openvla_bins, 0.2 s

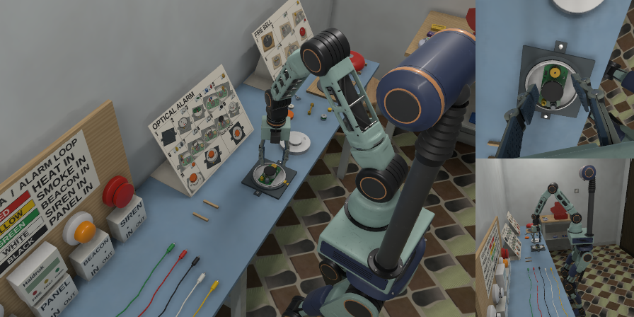R 127 4 1630, 1 70 72, 100 4 -5, 62. Base. Camera 2046, -1 -70 -71

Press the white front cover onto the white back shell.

146 105 147 129 154 155 163 128 128 128
